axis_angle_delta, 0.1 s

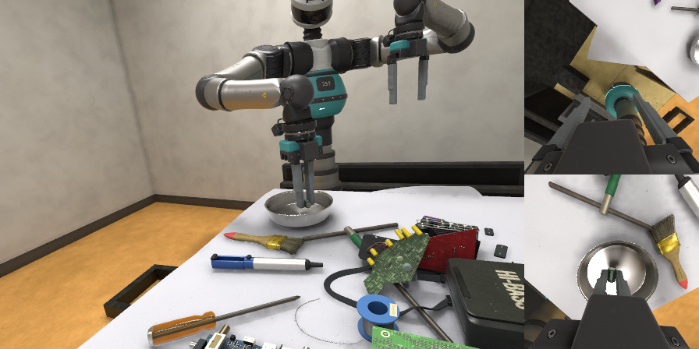R 439 -267 794, 0 0 -100, 12 -99 0, 15. L 349 85 973, 0 0 -100, 0 -100 0, 80. Camera 988 -510 1031, -93 26 -27, 30 95 -12

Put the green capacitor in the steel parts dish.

right position: 0.0 0.0 -1.2; rotation: -0.30 -0.95 -0.12 0.2; gripper: 0.0
left position: 0.0 0.0 0.0
